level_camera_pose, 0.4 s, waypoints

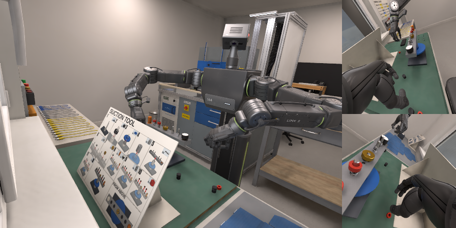R -124 320 803, 0 100 2, 43 2 -90, 28, tips 12 19 104, 20 60 106, 6 60 105, -9 34 55, -18 32 50. L 195 291 614, 5 97 26, 98 0 -22, 17, tips 14 -19 90, 14 -60 92, 5 -37 62, -8 -34 55, -18 -33 50. Base. Camera 1273, 2 27 96, 100 -8 0
R469580451500600502543502410028t500500500i500500500m500500500r500500500l500500500 L549573403505597526598500478017t500500500i500500500m500500500r500500500l500500500 B500500500

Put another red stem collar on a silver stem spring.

R457602443500600500548500412028 L549573403505596526598500478016t499500500
